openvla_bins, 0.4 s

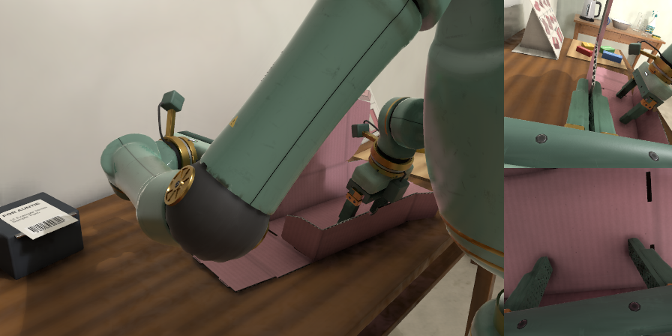R 194 88 951, -24 76 60, 74 -26 62, 89. L -16 -36 871, 70 -17 70, 71 26 -65, 2. Base. Camera 463, 0 -92 -38

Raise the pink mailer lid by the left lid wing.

128 128 128 128 128 128 208 133 131 122 136 128 140 0 128 128 128
